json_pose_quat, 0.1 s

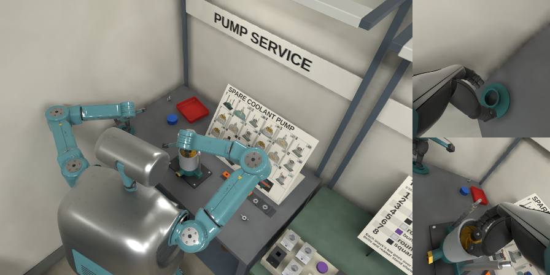R 481 5 159, 4 1 -100, 93 35 5, 43, tips 15 12 124, 24 69 126, 6 70 125. L 513 409 51, 0 0 -100, -27 -96 0, 66, tips 15 -6 124, 23 -87 125, 6 -87 125. Base. Camera -255 -453 1240, 58 30 -76, 48 -88 3
{"right": {"position": [0.481, 0.005, 0.159], "rotation": [0.014, 0.568, 0.823, 0.019], "gripper": 0.043, "thumb": [0.015, 0.012, 0.124], "index": [0.024, 0.069, 0.126], "middle": [0.006, 0.070, 0.125]}, "left": {"position": [0.513, 0.409, 0.051], "rotation": [0.001, -0.990, 0.138, -0.002], "gripper": 0.066, "thumb": [0.015, -0.006, 0.124], "index": [0.023, -0.087, 0.125], "middle": [0.006, -0.087, 0.125]}, "base": [0.000, 0.000, 0.000]}

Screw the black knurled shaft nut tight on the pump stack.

{"right": {"position": [0.478, 0.003, 0.158], "rotation": [0.000, 0.543, 0.840, 0.000], "gripper": 0.038, "index": [0.024, 0.063, 0.126], "middle": [0.006, 0.065, 0.125]}}
